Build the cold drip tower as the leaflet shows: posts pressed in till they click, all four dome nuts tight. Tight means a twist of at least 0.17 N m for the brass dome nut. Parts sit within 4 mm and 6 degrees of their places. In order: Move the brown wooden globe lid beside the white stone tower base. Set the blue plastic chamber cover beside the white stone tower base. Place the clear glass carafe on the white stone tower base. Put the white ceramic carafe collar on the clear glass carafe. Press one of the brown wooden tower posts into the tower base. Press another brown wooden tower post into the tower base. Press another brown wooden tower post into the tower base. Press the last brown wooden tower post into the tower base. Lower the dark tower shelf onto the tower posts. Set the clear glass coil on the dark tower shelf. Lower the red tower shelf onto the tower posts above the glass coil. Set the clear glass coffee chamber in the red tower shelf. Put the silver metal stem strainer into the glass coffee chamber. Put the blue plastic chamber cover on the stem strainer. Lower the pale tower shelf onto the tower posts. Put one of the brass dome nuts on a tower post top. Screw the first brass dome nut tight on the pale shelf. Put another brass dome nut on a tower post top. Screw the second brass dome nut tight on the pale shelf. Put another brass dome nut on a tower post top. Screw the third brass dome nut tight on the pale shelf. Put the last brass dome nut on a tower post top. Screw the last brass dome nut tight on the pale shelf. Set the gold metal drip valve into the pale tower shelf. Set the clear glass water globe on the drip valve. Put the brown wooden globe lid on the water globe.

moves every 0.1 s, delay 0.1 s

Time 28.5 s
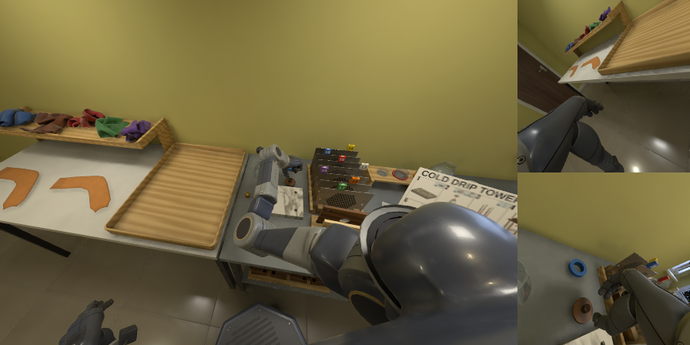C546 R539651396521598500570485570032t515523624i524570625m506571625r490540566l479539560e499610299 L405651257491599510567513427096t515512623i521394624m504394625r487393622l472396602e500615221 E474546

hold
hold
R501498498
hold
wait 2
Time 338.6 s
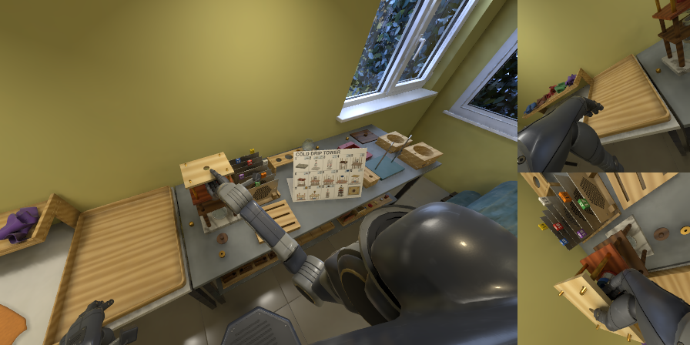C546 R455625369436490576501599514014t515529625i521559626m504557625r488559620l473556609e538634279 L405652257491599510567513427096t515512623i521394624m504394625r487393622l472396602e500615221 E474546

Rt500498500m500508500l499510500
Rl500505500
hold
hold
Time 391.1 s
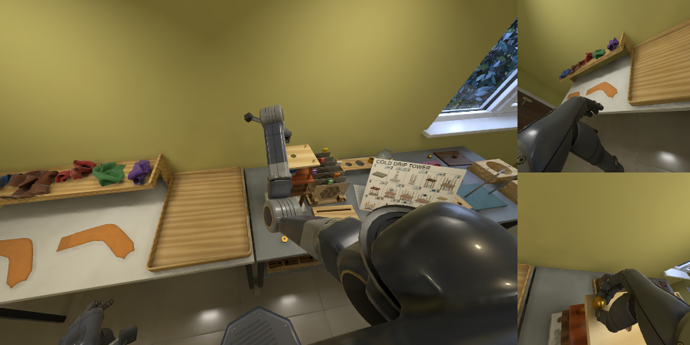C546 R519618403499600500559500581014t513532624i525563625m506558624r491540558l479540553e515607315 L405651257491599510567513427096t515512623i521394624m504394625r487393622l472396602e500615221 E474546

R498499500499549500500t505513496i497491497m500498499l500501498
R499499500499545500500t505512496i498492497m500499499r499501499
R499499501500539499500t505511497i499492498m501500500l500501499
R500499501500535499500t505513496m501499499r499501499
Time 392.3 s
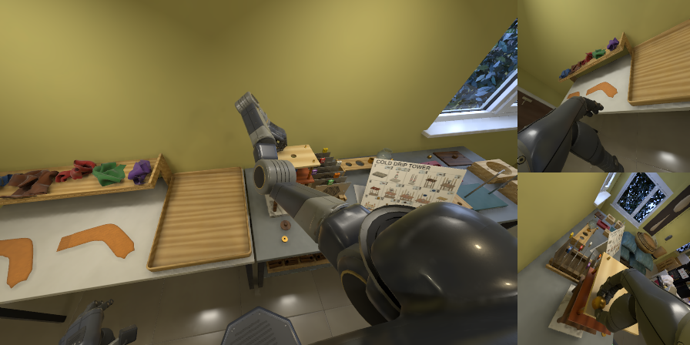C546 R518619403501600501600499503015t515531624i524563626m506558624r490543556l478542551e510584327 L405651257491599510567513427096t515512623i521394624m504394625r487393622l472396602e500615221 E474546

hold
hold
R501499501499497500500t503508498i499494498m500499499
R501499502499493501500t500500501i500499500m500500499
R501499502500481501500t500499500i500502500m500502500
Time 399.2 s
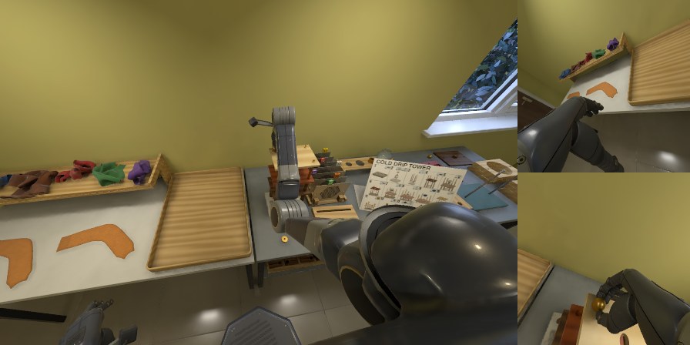C546 R519618404500600501512499599018t512528624i524562626m506560625r490541562l479540556e522612314 L405651257491599510567513427096t515512623i521394624m504394625r487393622l472396602e499615221 E474546

Rt498500500i500501500m500500499r500501496l500501497
Rt498498500i500503500m500502499
Rt499497500i500504500m500503500r500500498l500501498
Rt500495500i500505500m500504500
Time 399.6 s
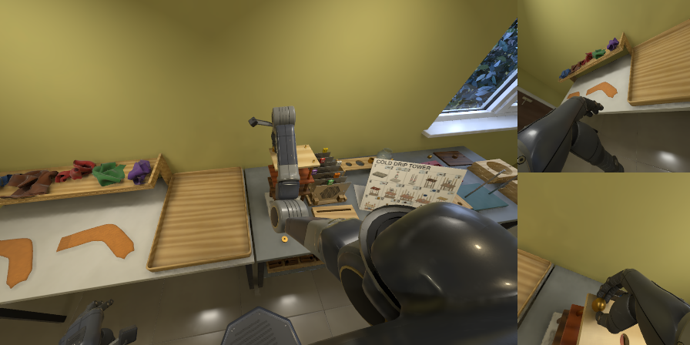C546 R519618404500600501512499599022t510527624i524565626m506562624r490542558l478541553e522611314 L405651257491599510567513427096t515512623i521394624m504394625r487393622l472396602e500615221 E474546

Rt502495500i500508500m500509501r500499502l500500501
Rt504497500i500505499r500499505l501498504
Rt504499500r500499504l501499503
Rm500502500l501498503
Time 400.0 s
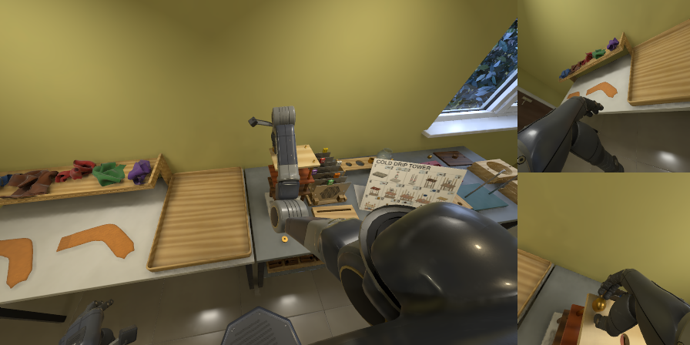C546 R519618404500600501512500599034t513522624i524571625m506570625r490541562l478540555e522611314 L405651257491599510567513427096t515512623i521394624m504394625r487393622l472396602e500615221 E474546

Rr500500502l501499503
Rt501500500
R500497498r500500502l500500502
R500490498r500500502
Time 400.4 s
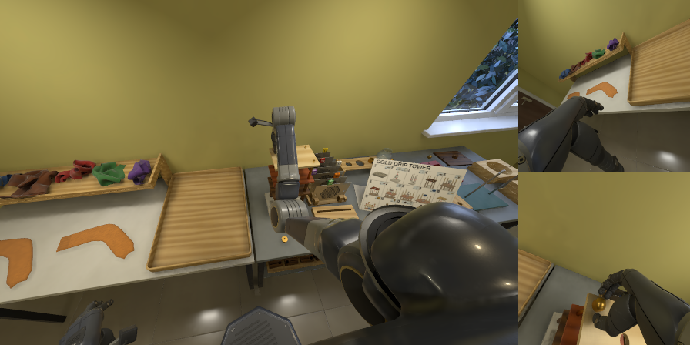C546 R519618404500600500512500599034t515522624i524571625m506571625r490541564l479539558e522611314 L405651257491599510567513427096t515512623i521394624m504394625r487393622l472396602e500615221 E474546

R499483499l500500501
R500479499r500499501
R500481498r500499501
R500488499
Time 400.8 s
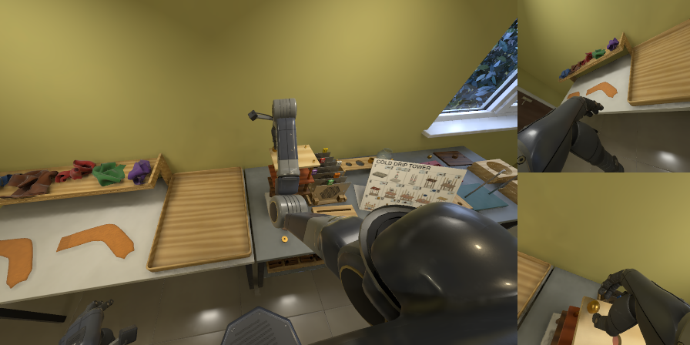C546 R519610404500600501512499599034t515522624i524571625m506571625r490540566l479539559e521608317 L405651257491599510567513427096t515512623i521394624m504394625r487393622l472396602e500615221 E474546

R500496499
hold
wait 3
B499498500
B498494501
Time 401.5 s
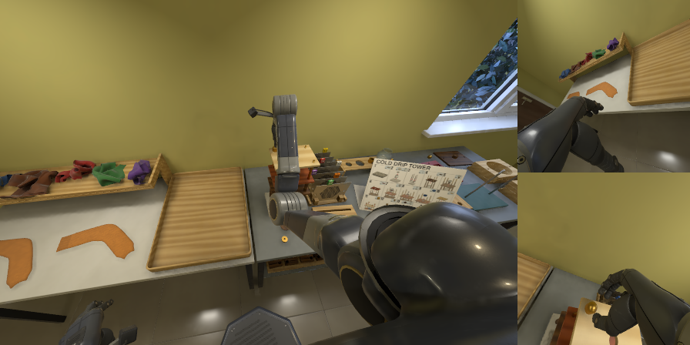C546 R519609404500600500512500599034t515522624i524571625m506571625r490540566l479539559e521607318 L405651257491599510567513427096t515512623i521394624m504394625r487393622l472396602e500615221 E474546

B496490502
B494486503
B493481503
B491477504
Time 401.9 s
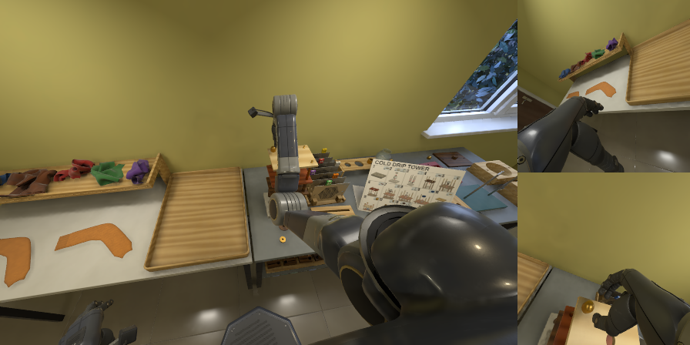C546 R519609404500600501512499599034t515522624i524571625m506571625r490540566l479539559e523607318 L405651257492599510567513427096t515512623i521394624m504394625r487393622l472396602e502615221 E474546

B490474505
B488470505
B487466506
B486463507
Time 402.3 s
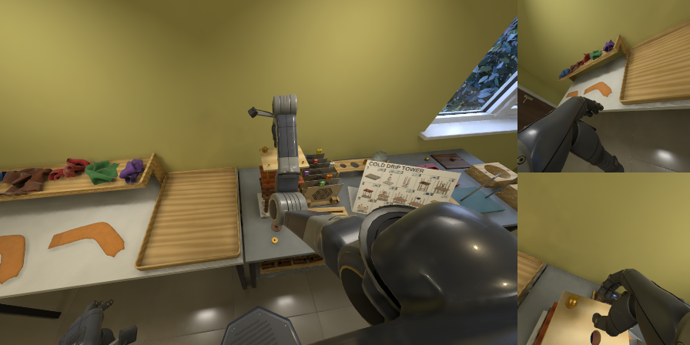C546 R519609404500600500512500599034t515522624i524571625m506571625r490540566l479539559e524607318 L405651257492599510567513427096t515512623i521394624m504394625r487393622l472396602e503615221 E474546

B485460507
R501499499 B483456507
B481452508
B481450509
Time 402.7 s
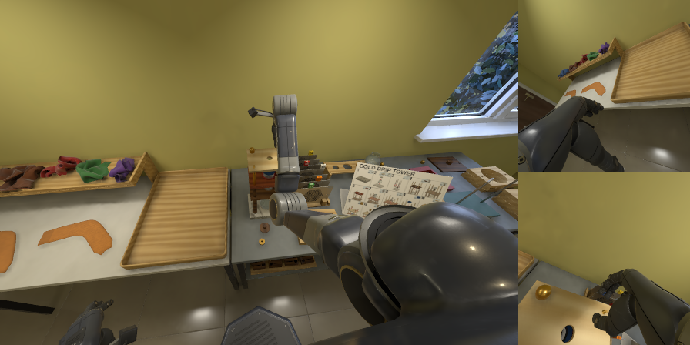C546 R519609404500600500512500599034t515522624i524571625m506571625r490540566l479539559e524607318 L405651257492599510567513427096t515512623i521394624m504394625r487393622l472396602e503615221 E474546

B480447509
B479445510
B478443510
B477440510
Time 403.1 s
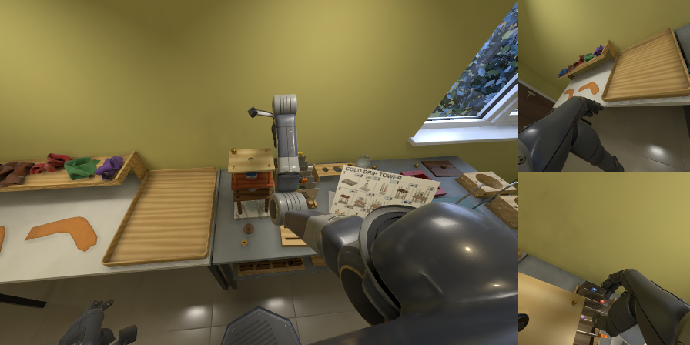C546 R519609404500600500512500599034t515522624i524571625m506571625r490540566l479539559e524607318 L405651257491599510567513427096t515512623i521394624m504394625r487393622l472396602e503615221 E474546

B476438511
B476437512
B476436511
B475434511
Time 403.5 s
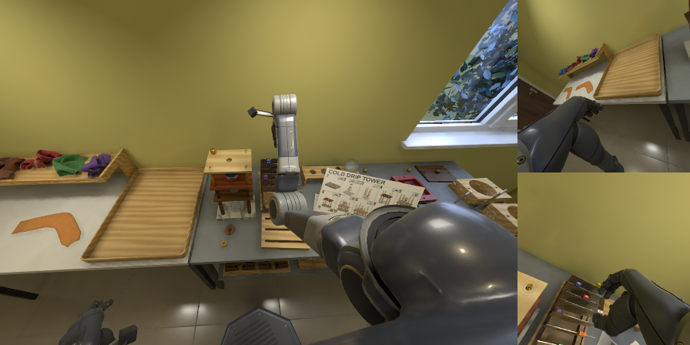C546 R519609404500600501512499599034t515522624i524571625m506571625r490540566l479539559e525607318 L405651257491599510567513427096t515512623i521394624m504394625r487393622l472396602e504615221 E474546

B475433512
B475433512
B474433511
B474433512
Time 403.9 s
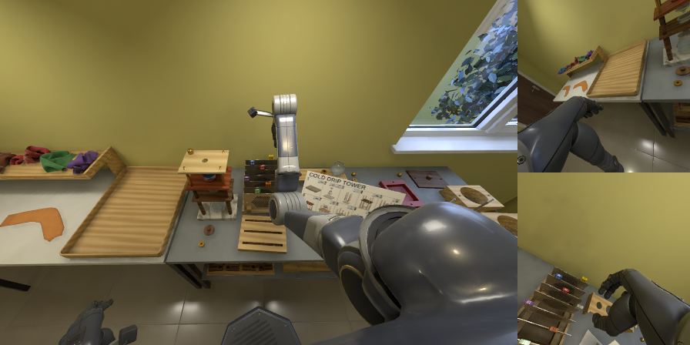C546 R519609404500600500512500599034t515522624i524571625m506571625r490540566l479539559e525607318 L405651257491599510567513427096t515512623i521394624m504394625r487393622l472396602e504615221 E474546

B475433512
B475433512
B475433511
B475434511
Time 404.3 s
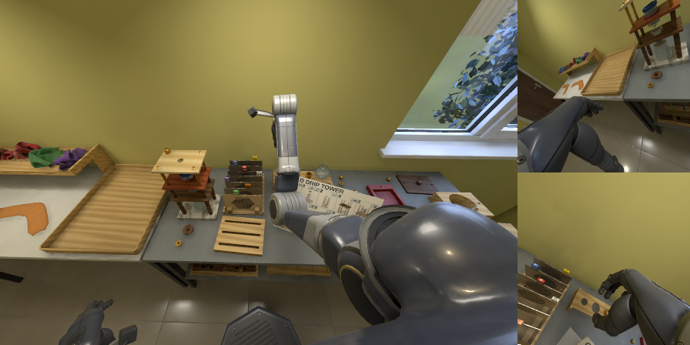C546 R519609404500600500512500599034t515522624i524571625m506571625r490540566l479539559e525607318 L405651257491599510567513427096t515512623i521394624m504394625r487393622l472396602e504615221 E474546

B475436511
B476438511
B477439511
B478441511
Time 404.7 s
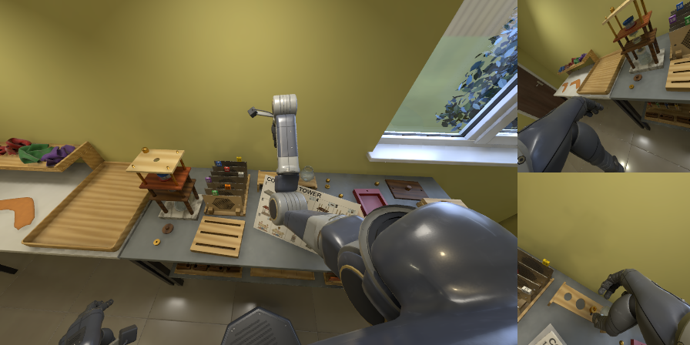C546 R519609404500600501512500599034t515522624i524571625m506571625r490540566l479539559e524607318 L405651257491599510567513427096t515512623i521394624m504394625r487393622l472396602e503615221 E474546

B478443510
B479446509
B480448509
B482451509
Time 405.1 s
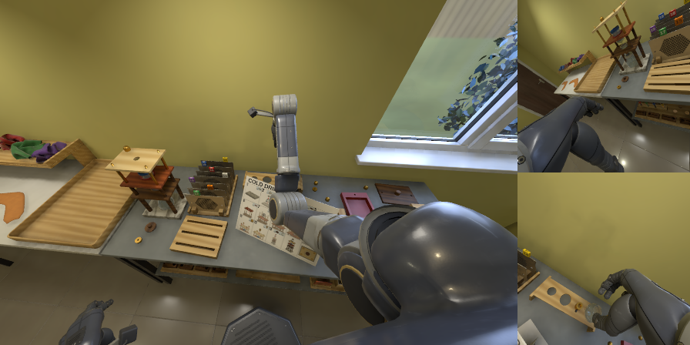C546 R519609404500600500512500599034t515522624i524571625m506571625r490540566l479539559e523607318 L405651257491599510567513427096t515512623i521394624m504394625r487393622l472396602e502615221 E474546

B483454508
B483457507
B484461507
B486464507
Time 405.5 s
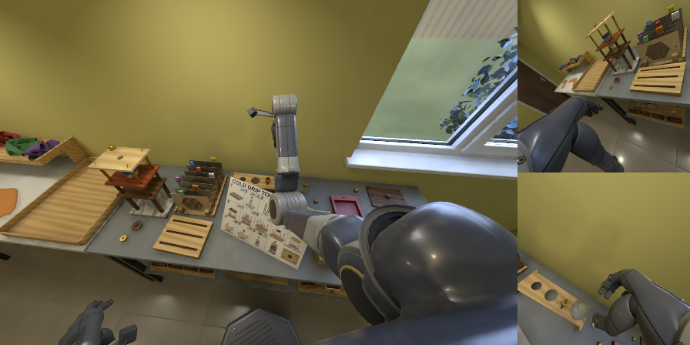C546 R519609404500600500512500599034t515522624i524571625m506571625r490540566l479539559e523607318 L405651257491599510567513427096t515512623i521394624m504394625r487393622l472396602e501615221 E474546

B488468506
B489471505
B490475504
B492479504
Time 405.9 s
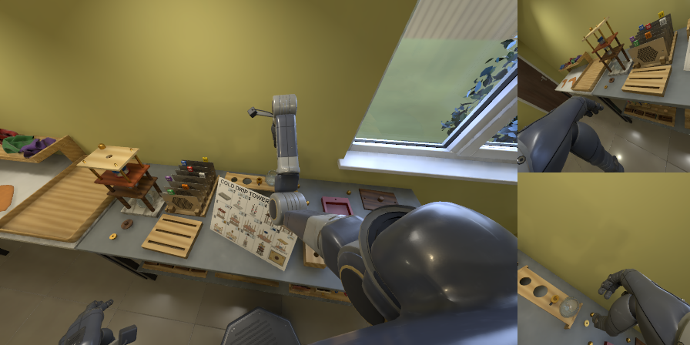C546 R519609404500600500512500599034t515522624i524571625m506571625r490540566l479539559e522607318 L405651257491599510567513427096t515512623i521394624m504394625r487393622l472396602e500615221 E474546

B494483503
B495487502
B496492501
B498496501
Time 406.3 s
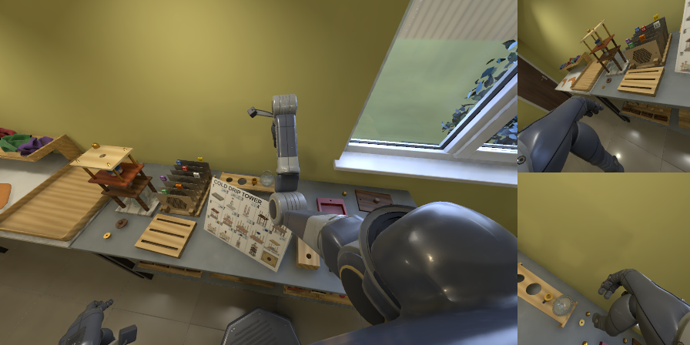C546 R518609404500600500512500599034t515522624i524571625m506571625r490540566l479539559e521607318 L404651257491599510567513427096t515512623i521394624m504394625r487393622l472396602e499615220 E474546

hold
hold
hold
hold
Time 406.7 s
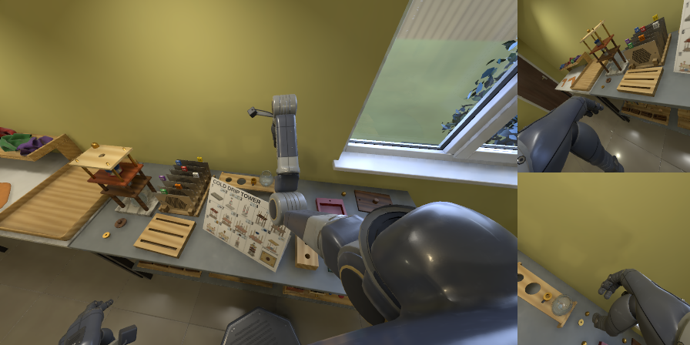C546 R519609404500600500512500599034t515522624i524571625m506571625r490540566l479539559e521607318 L405651257491599510567513427096t515512623i521394624m504394625r487393622l472396602e500615221 E474546

hold
R509515496t500498500i500502500m500502500
R518533494500501500500
R525546492
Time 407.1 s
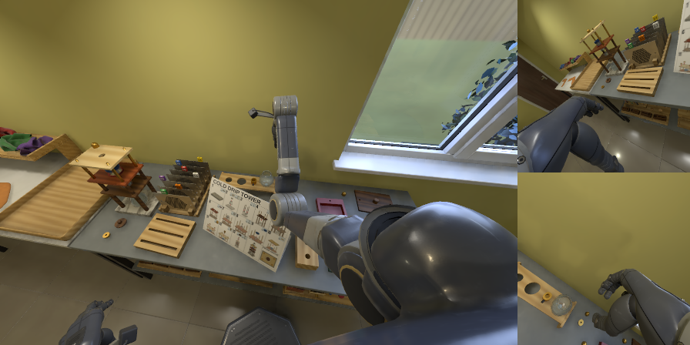C546 R521614403500600500512500599036t515522624i524572625m506572625r490540566l479539559e523612315 L405651257491599510567513427096t515512623i521394624m504394625r487393622l472396602e500615221 E474546

R529552491500502500500
R531556490500502500500
R532556490500502500500
R531556490
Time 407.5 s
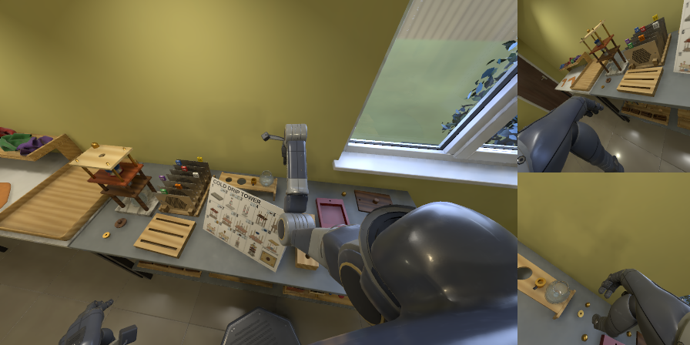C546 R534638400500600500515500599038t515521624i524573625m506573625r490540566l479539559e530623303 L405651257491599510567513427096t515512623i521394624m504394625r487393622l472396602e500615221 E474546

R531556490501502500500
R531557490
R530556490500502500500
R531556491
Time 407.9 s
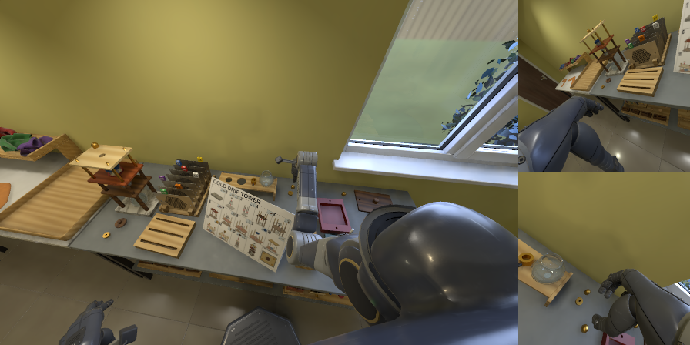C546 R548664396500600500517500599038t515521624i524573625m506573625r490540566l479539559e535628294 L405651257491599510567513427096t515512623i521394624m504394625r487393622l472396602e499615221 E474546

R530555491500501499500
R524549492501501499500
R518543493501501500500
R510534496
